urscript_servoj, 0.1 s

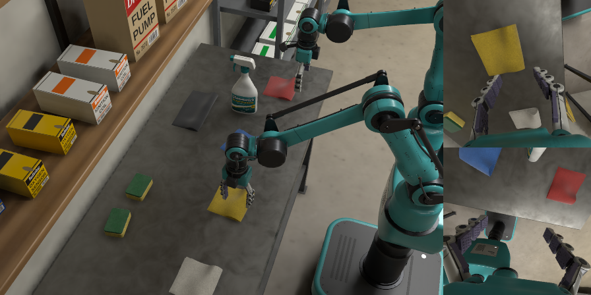R joints -3 9 106 0 90 3, 502 -155 238, 0 0 -100, 0 -100 0, 116. L joints 16 33 122 0 90 -111, 580 337 103, 0 1 -100, -100 8 0, 72. Torso joints 150. Camera 274 1207 1399, 25 -61 -75, -94 -35 -2
servoj([-0.0495, 0.1581, 1.8549, -0.0008, 1.5697, 0.0488]) # right
rq_move(0) # right
servoj([0.2794, 0.5777, 2.1291, -0.0052, 1.5691, -1.9324]) # left
rq_move(98) # left
set_torso([0.150])

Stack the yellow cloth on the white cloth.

servoj([0.2785, 0.6435, 2.2246, -0.0053, 1.5695, -1.9315]) # left
